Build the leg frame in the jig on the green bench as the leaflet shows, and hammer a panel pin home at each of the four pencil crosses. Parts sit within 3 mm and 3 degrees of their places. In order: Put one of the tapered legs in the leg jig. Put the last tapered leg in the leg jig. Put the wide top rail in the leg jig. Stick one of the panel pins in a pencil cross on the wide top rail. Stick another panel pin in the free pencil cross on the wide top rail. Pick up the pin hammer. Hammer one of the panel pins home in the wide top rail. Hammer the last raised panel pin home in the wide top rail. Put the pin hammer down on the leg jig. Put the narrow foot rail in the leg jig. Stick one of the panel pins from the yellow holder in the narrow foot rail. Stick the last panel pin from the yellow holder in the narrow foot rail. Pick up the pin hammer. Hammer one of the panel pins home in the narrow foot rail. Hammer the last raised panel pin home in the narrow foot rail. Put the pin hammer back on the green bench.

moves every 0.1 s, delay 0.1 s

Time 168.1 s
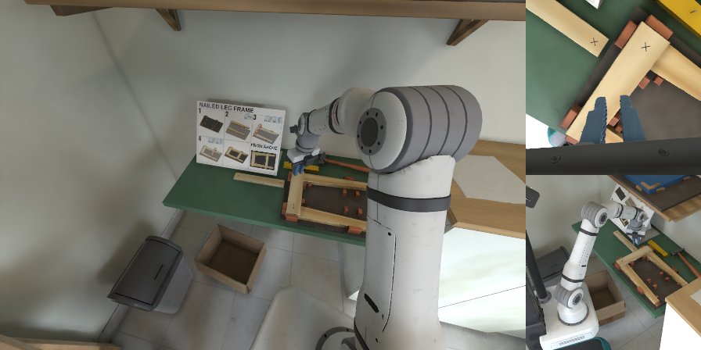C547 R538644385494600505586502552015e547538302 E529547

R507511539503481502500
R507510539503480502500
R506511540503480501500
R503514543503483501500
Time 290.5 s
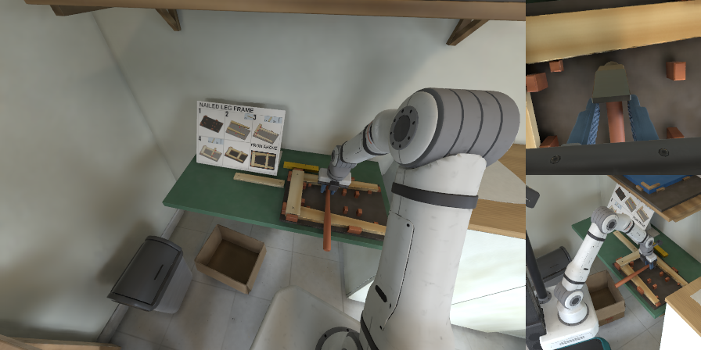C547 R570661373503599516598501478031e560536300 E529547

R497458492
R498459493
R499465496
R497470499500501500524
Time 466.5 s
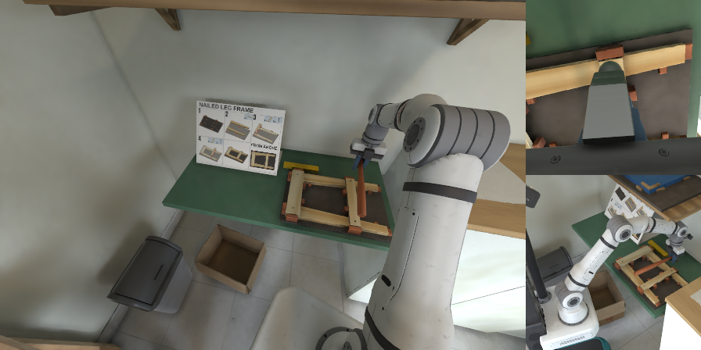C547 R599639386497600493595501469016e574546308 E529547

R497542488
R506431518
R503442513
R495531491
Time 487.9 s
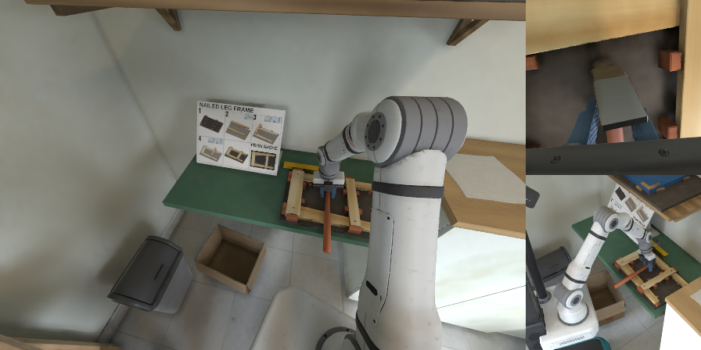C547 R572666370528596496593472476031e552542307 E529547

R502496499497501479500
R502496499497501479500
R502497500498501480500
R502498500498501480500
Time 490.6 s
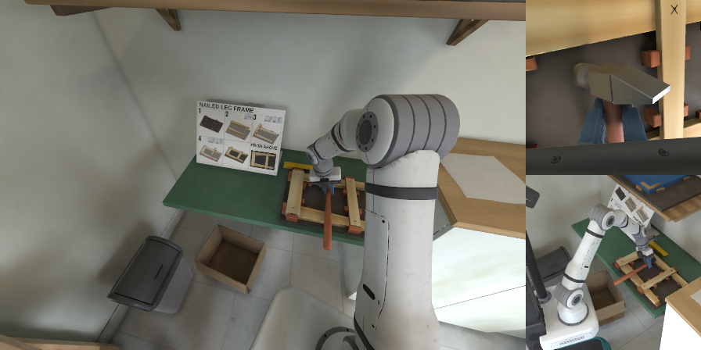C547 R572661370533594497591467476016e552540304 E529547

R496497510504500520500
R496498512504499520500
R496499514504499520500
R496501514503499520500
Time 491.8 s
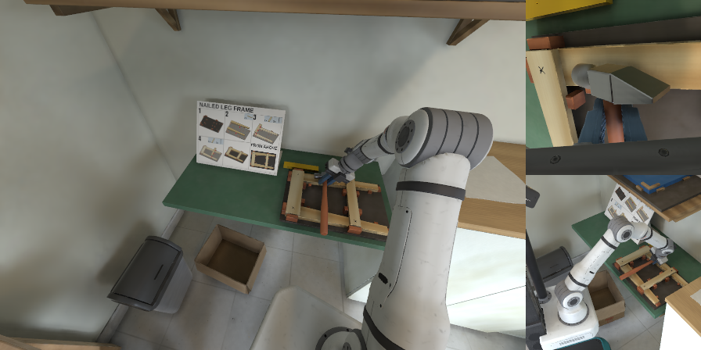C547 R566664384452587511585549481016e574550311 E529547

R498507501502500513500
hold
R499499498500500501500
hold
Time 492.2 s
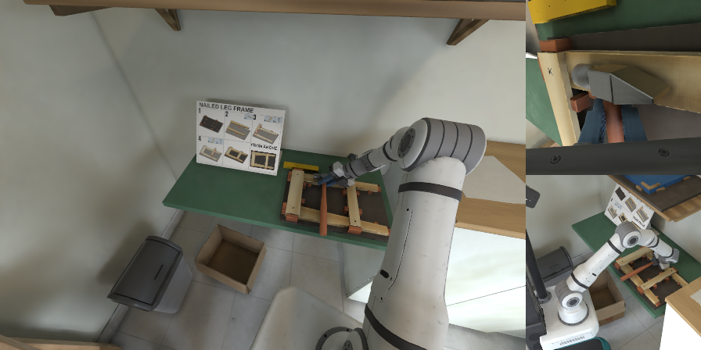C547 R565667385437577514575564483016e580556314 E529547

hold
hold
R500500500500500500515
hold
hold
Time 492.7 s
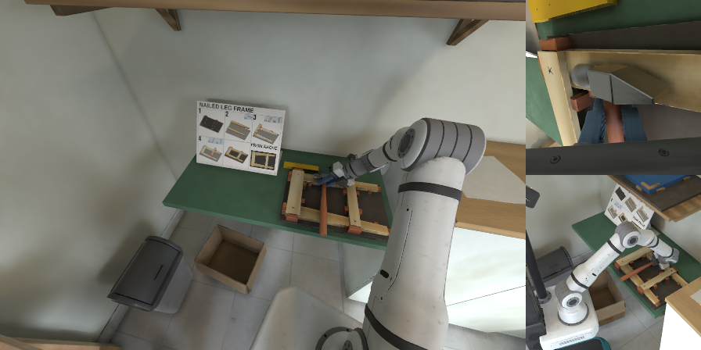C547 R565667385437576513574565483016e580556314 E529547

hold
hold
hold
R502501499499500496500
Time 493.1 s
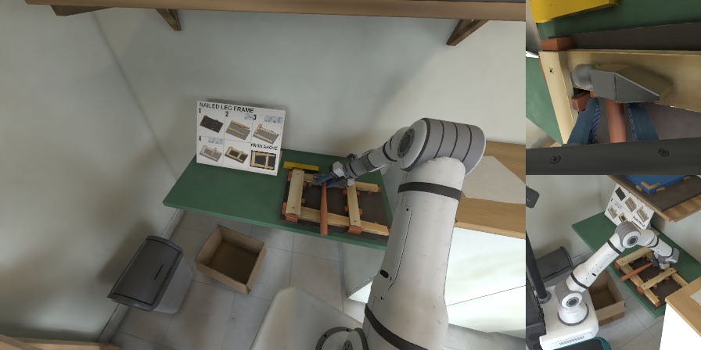C547 R565667386437576513574565483031e580556315 E529547

R503501499497500489500
R504500498496500484500
R504499499496500482500
R503498499496500481500
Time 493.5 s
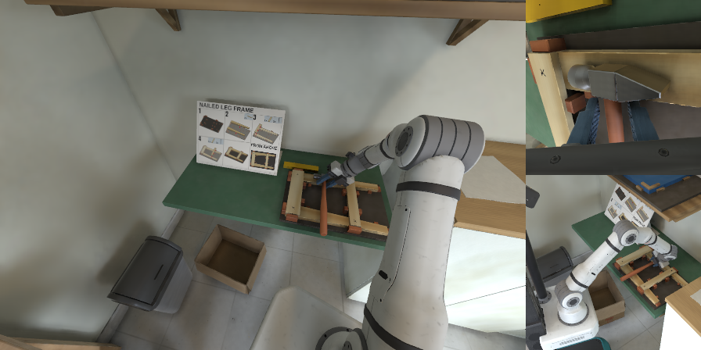C547 R566667385447584511582555481031e577553313 E529547

R503498500496500481500
R502498500496500482500
R502498500496500482500
R502498500496500482500
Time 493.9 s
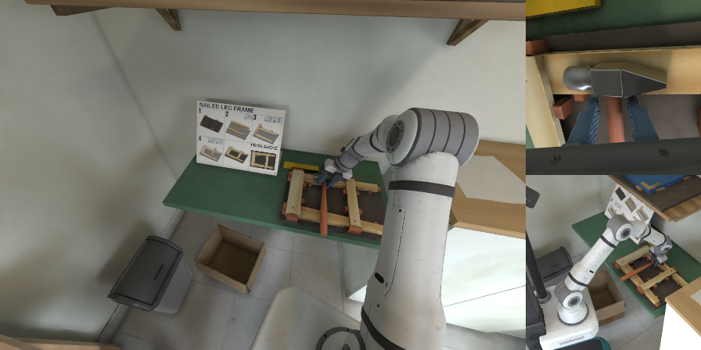C547 R568667385470595506593531479031e569549312 E529547

R502498499496499482500
R502498499496499482500
R502498499496500482500
R501498499496500482500
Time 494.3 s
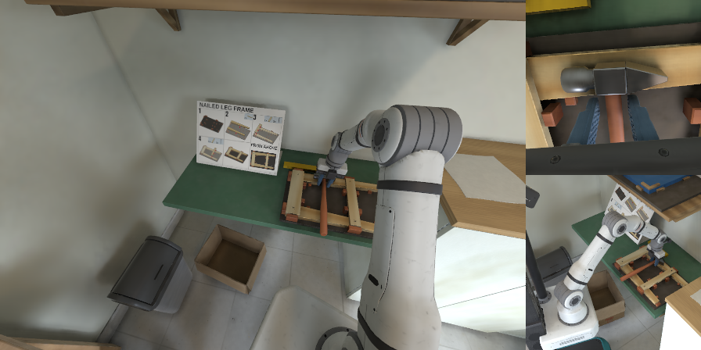C547 R569666385498600499598502479031e560548312 E529547

R500498500496500482500
R500498500496500481500
R500498500496500481500
R500498500497500486500
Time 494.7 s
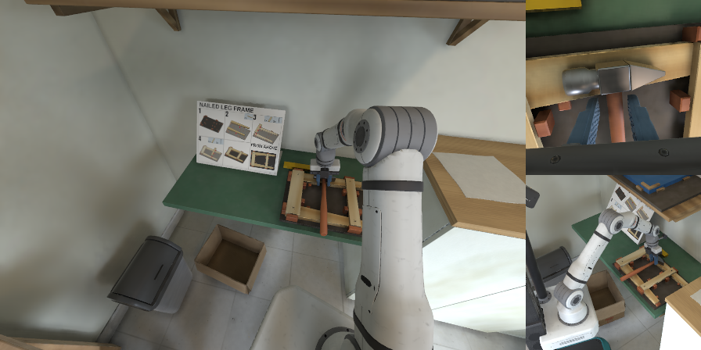C547 R570665384520598494595479479031e555549314 E529547

R500498500498500493500
hold
hold
R500500500500500500469
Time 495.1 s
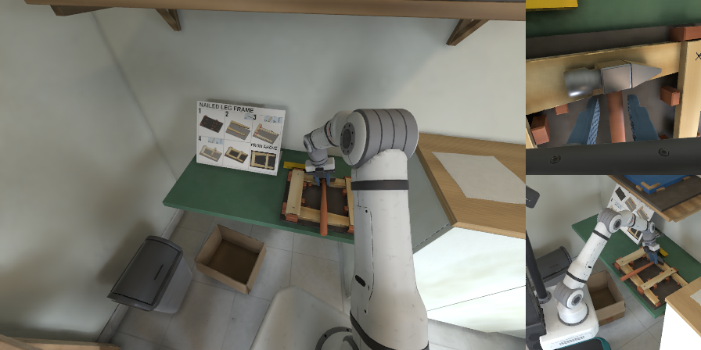C547 R570665384533594491592466480031e551551316 E529547

hold
hold
hold
hold
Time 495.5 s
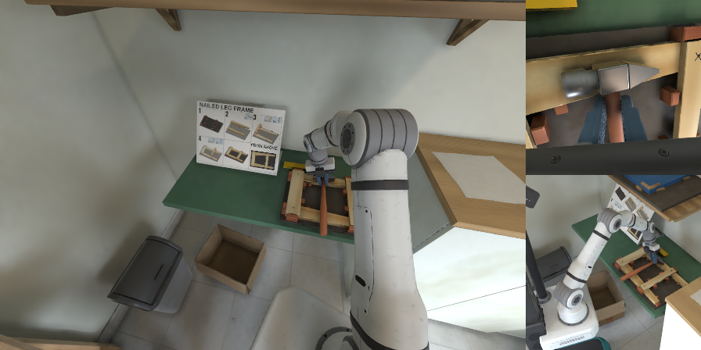C547 R570665384533594491592466480017e551551316 E529547

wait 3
R501493500
R501485501
R503473504
R505467509
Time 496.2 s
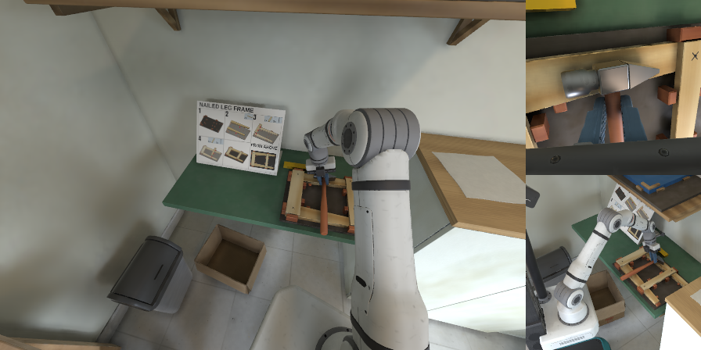C547 R570661385533594491592466480016e551549314 E529547

R509472517500494500500
R511482522500488500500
R511491521500483499500
R508494517501481499500
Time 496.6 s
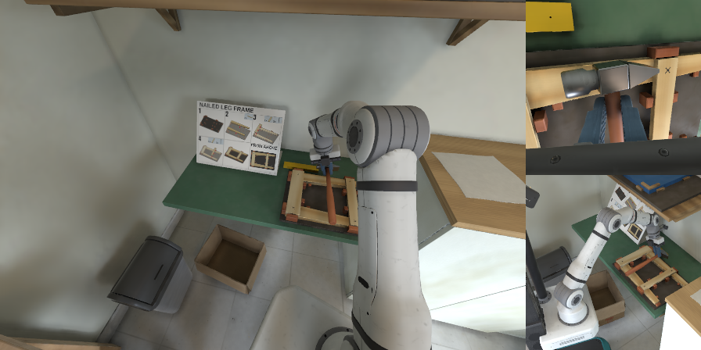C547 R574652392533594495594467490016e553549314 E529547

R506496514501481500500
R506497513501481500500
R507498513500481500500
R506498513500480500500
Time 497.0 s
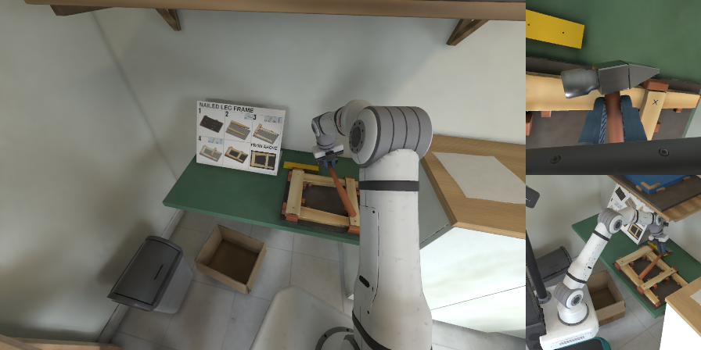C547 R577651397534594503593466513016e554549314 E529547

R505498514500480500500
R505499513501481500500
R506499513501481500500
R506499512500481500500
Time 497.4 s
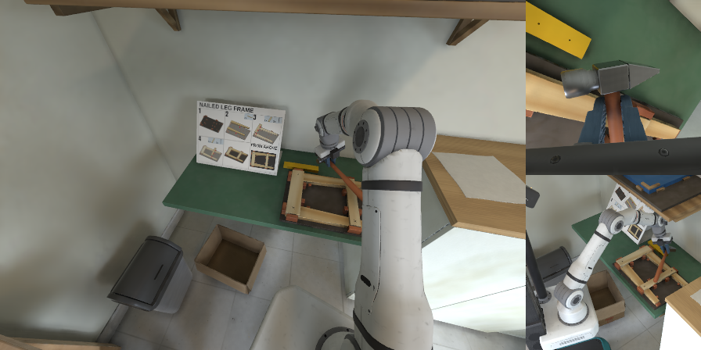C547 R579651403531594512586466539016e556549314 E529547

R506498513500481500500
R505499513500481500500
R506499513501481500500
R506499513501481500500
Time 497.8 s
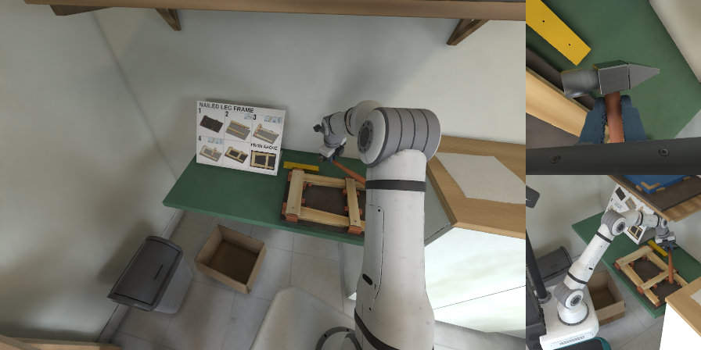C547 R582652409526594520572467561016e559550315 E529547

R506499512501481500500
R505500512500480500500
R506502514500480500500
R507504516500482500500
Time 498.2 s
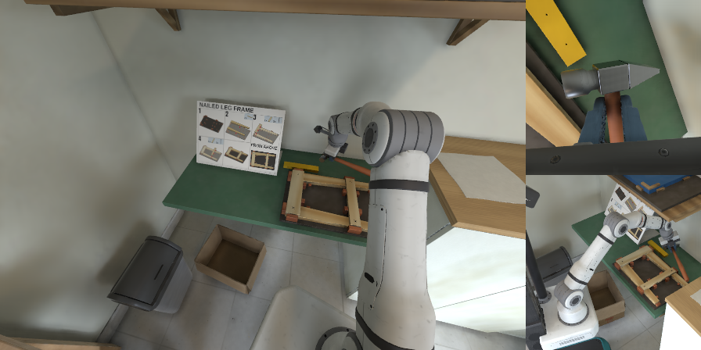C547 R584652414520594527552466578016e562552316 E529547

R508513521500487500500
R509522525501491500500
R507531523
R504532516
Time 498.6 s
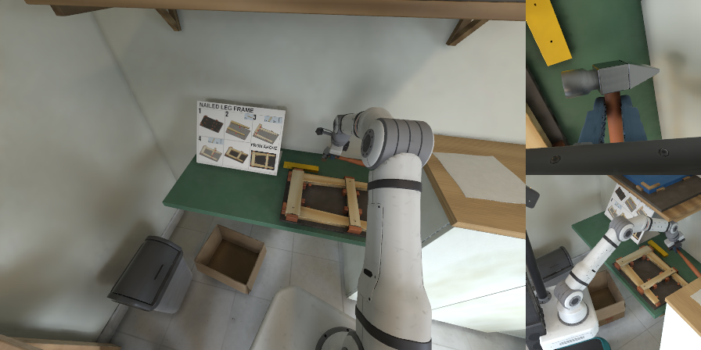C547 R588659424513594531535467588016e566564323 E529547

R502526509
R501519506
R501513504
R501510502
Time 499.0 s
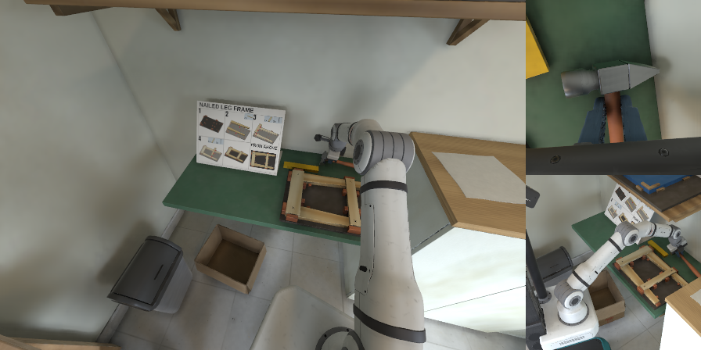C547 R589669428513594531535466588016e567570327 E529547

R500505501
R500501500
hold
hold
R500499500
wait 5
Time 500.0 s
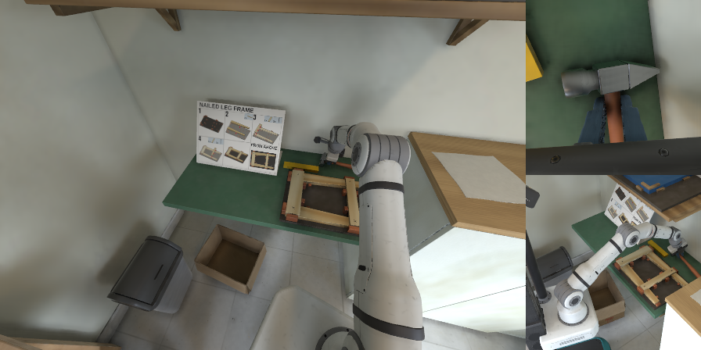C547 R589672429513594531535466587016e567573328 E529547

hold
hold
R500500500500500500515
hold
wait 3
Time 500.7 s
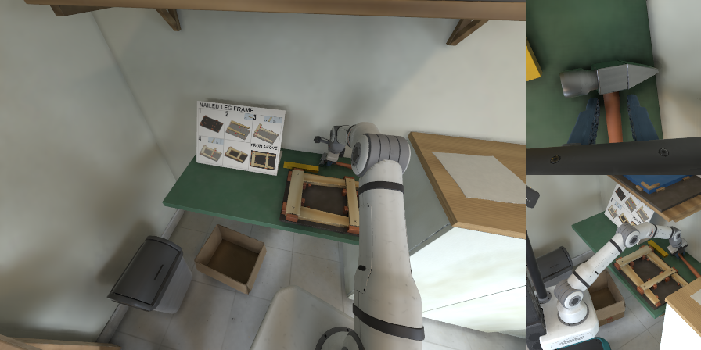C547 R589672429513594531535466587031e567573328 E529547

hold
R500498498
R499491497
R499481495
R501469489
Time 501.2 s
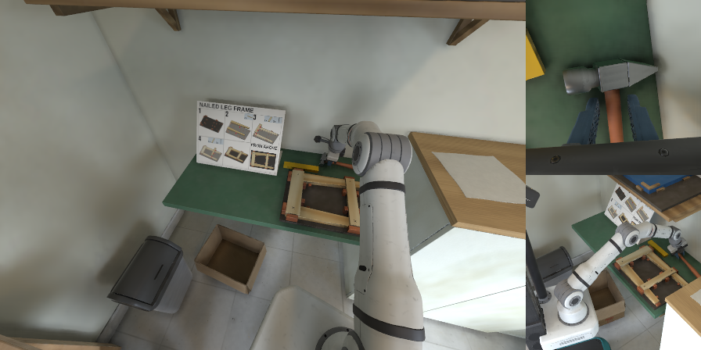C547 R589669428513594531535466587031e567570327 E529547

R504462481
R510458473
R514459466
R518462462
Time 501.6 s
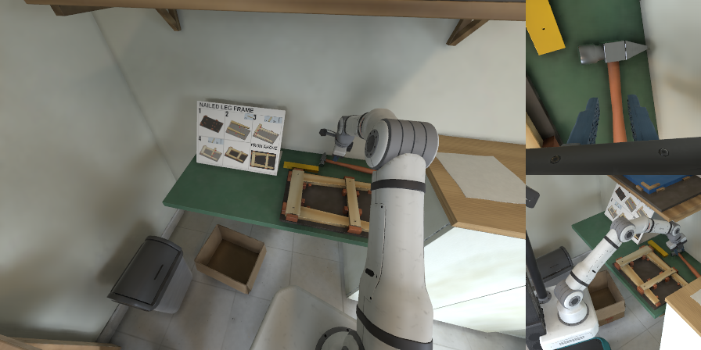C547 R592655420513594532535466587031e567559320 E529547

R518465460
R519468459
R518471460
R515477467
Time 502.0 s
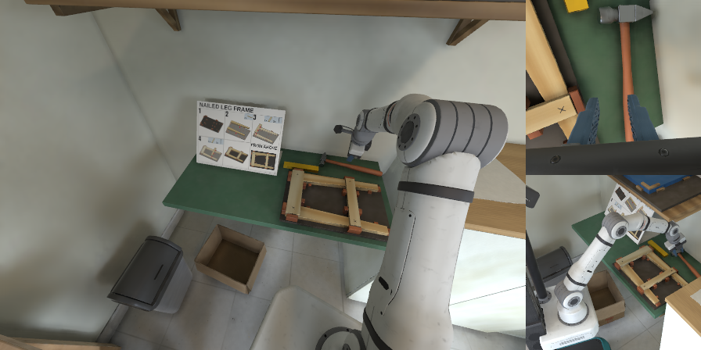C547 R600639402513594532535466587031e570540303 E529547

R510484477
R505492489
hold
hold
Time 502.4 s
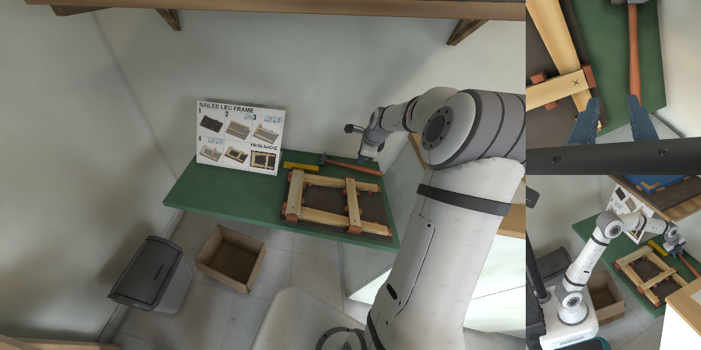C547 R603635395513594531535466587031e570536297 E529547

hold
hold
hold
hold
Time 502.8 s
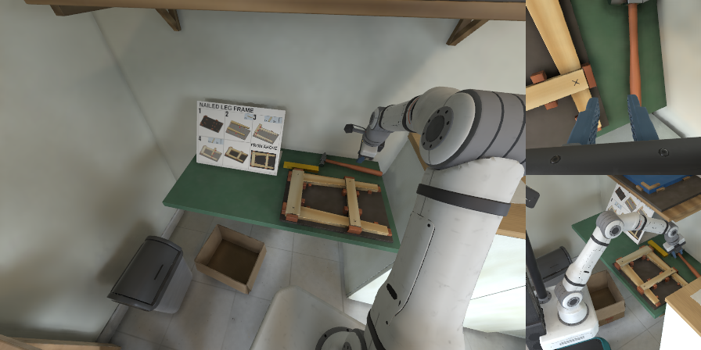C547 R603635395513594531535466587031e570536297 E529547

hold
hold
hold
hold
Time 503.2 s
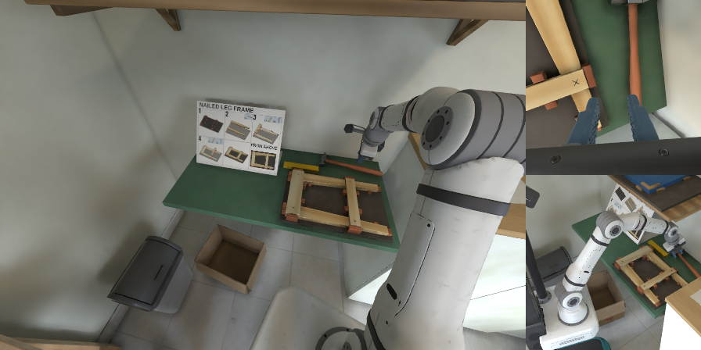C547 R603635395513594531535466587031e570536297 E529547

done
